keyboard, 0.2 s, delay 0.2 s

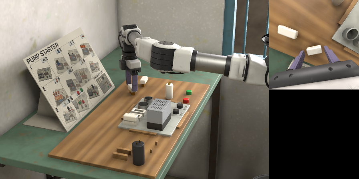R -32 738 1692, 1 100 0, 33 0 -94, 66. Camera 791, -1 41 91, 100 3 0

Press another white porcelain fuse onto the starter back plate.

> w1 x26
